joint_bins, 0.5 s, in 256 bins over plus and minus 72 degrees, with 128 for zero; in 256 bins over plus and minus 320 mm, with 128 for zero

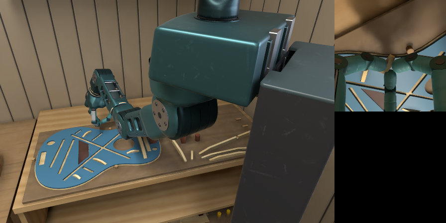R joints 25 49 63 13 -77 160, 622 -227 49, -6 2 -100, -100 7 6, 9, tips 0 -15 137, 10 6 136, -10 6 136. Torso joints 635. Base. Camera -124 366 665, 47 -71 -52, -83 -56 0

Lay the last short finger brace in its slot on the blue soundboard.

115 146 83 130 152 122 0 128 128 128 128 128 128 128 128 128 128 128 128 128
